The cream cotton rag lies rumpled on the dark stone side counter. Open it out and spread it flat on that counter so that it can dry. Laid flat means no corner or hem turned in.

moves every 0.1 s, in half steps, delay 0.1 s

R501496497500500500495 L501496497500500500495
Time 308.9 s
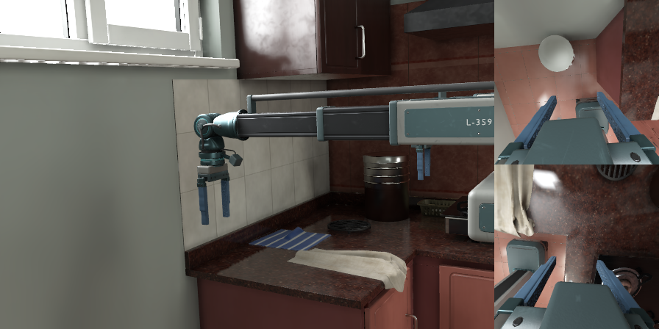C508 R654581703500600500556500583080e657518678 L473581579500600499556500583080e494518566

R487496499502506503500 L510496512503498498500
R464496499503514508488 L523496535508498497488
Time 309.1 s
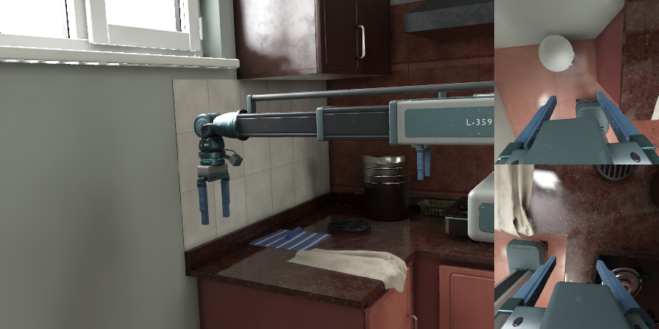C508 R653581703500600500557500582080e657518678 L473581580500600499556500583080e494518566

R442496502505522511500 L535496558512496497500
R427494504504530514481 L543494575514494496489
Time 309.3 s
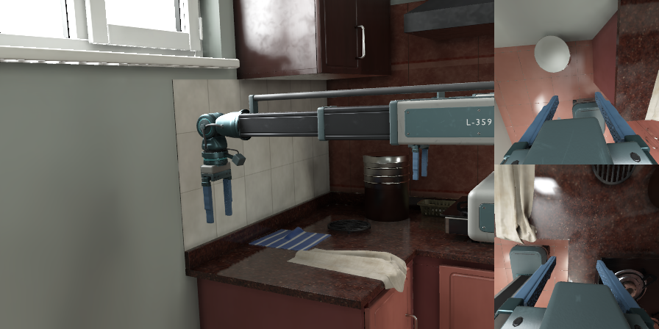C508 R649581703497600501562501578078e655518677 L476581585501600503555497583068e496518568

R418492505505532518500 L550494582516494495500
R417492503505532518493 L551492584517494494493
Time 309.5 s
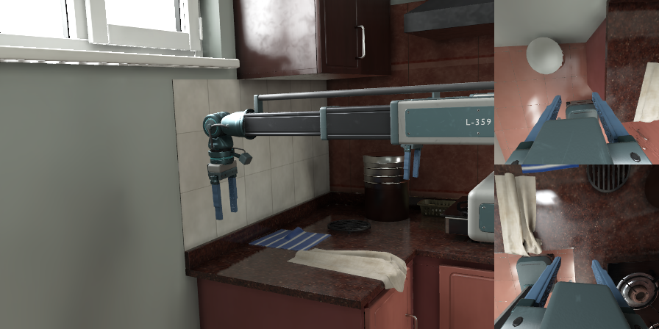C508 R640581704491600503571504570061e651518677 L481581594503600508553491584061e499518572

R417490503505532518500 L551490584518494491500
R417488503503532519493 L549488585518494491493
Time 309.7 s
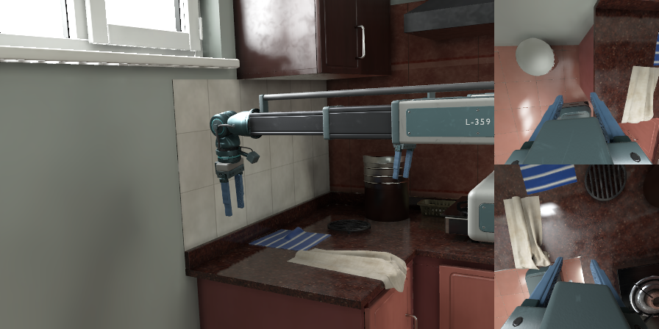C508 R631581704485599507579507561054e646518676 L487580603505599515551485585054e502518577

R419488504500532519500 L548488583517494494500
R417486503498532520493 L550486582517494494493
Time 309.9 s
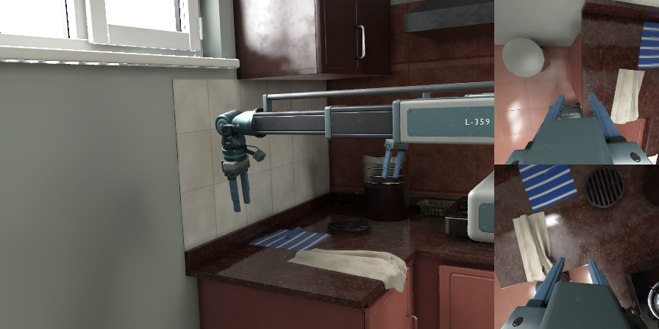C508 R621580705479597509585513551047e642518674 L492580613508597521548478585047e505518582

R417484503500532522500 L550484582516494492500
R418484502500530522492 L549484585516494492493
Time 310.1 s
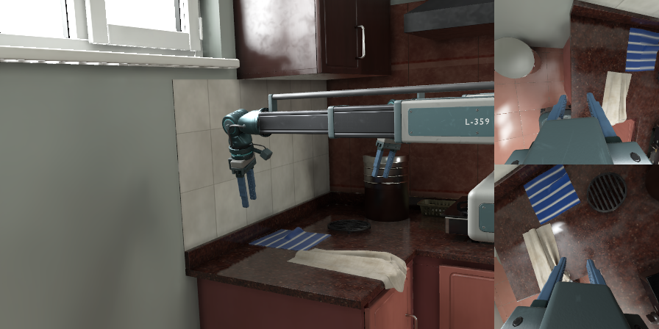C508 R612579706474596512589520541040e637518674 L497579622510596527546471584040e509518587

R417482503497530521500 L549482585516494492500
R418480505497530521493 L550480582516494492492
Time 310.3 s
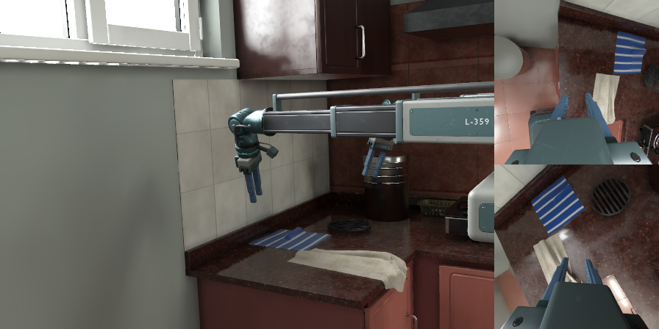C508 R603577706468594514592527530032e632518673 L502577632512594533543465583033e512518592

R417480503495530522500 L550480582518494491500
R418478502493530523493 L550478582518494491493
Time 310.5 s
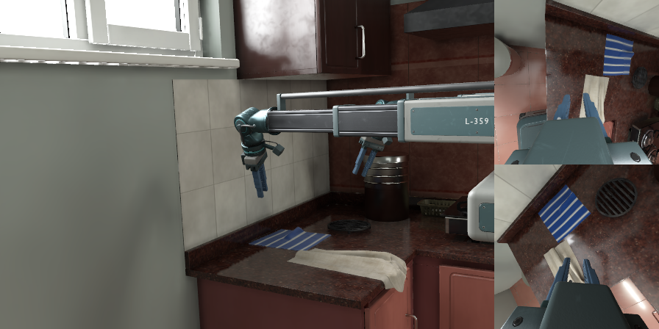C508 R594576707462591517592534519025e627518673 L508576641514591539540459582025e516518597

R418476502493528523500 L549478580516496492500
R418474502493528523493 L548476583516496492493
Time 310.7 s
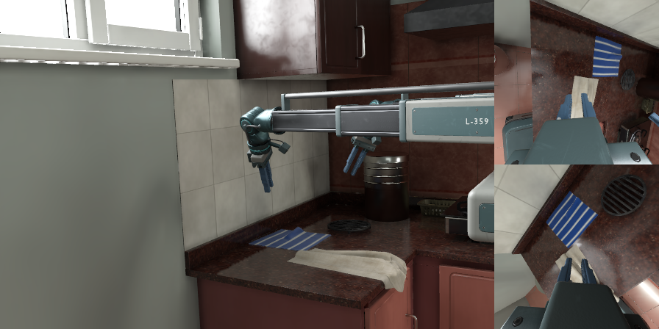C508 R585574707457588519590542507018e623518672 L513574651516588545537453580018e519518602

R418476502493528523500 L548476583518494491500
R419474504492528524496 L550474582517494489496
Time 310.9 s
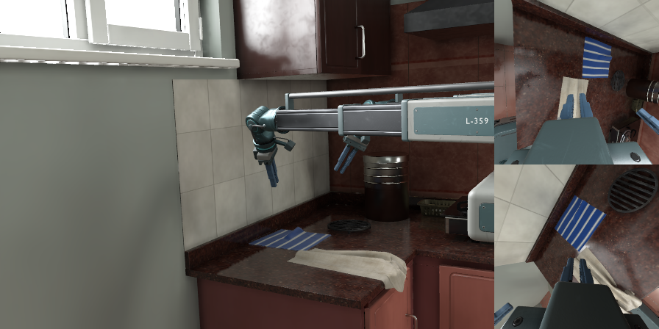C508 R576572708452585522587550497011e618518671 L518572660517585550534447578011e523518608

R417472503490526525500 L550472582515496490500
R419470504490526525495 L547472581516496492495
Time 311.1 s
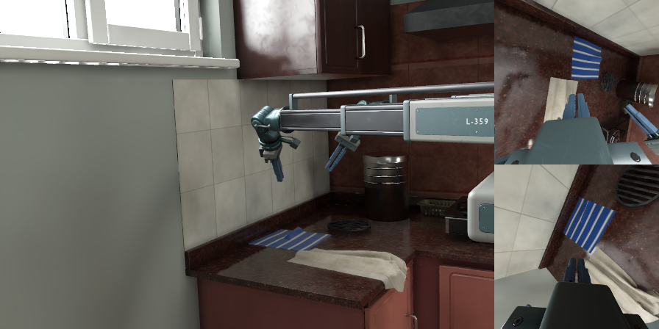C508 R567570709447581524581558486004e613519671 L524570670520581555530441575004e526519613

R428472503491522523500 L542472570515496493500
R443478500493516519500 L535476556512496492500
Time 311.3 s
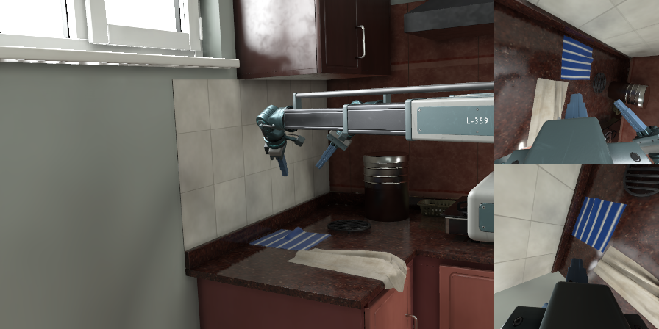C508 R558567709442577526573563476000e607518670 L528567679521577560527436572000e529518619

R464484499496510512500 L521482534508498495500
L509490511
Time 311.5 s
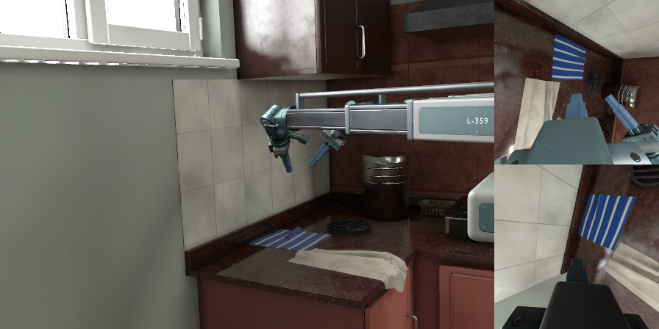C508 R552565710439574528568567470000e603518670 L532565684522574563525433570000e532518623

hold
R502494496
